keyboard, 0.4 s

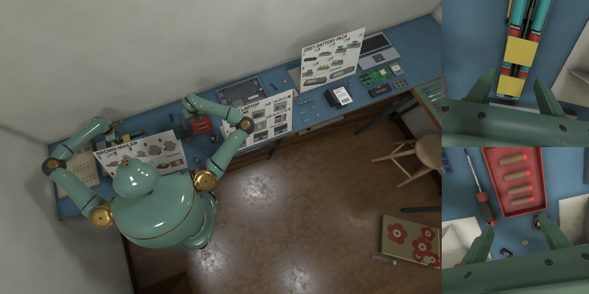R -168 1192 545, 0 100 0, 94 0 34, 73. L -660 1285 469, 0 100 0, 34 0 -94, 62. Base. Camera 1354, -2 95 30, 100 2 0

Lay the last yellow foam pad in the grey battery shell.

L> a76 r3 s21
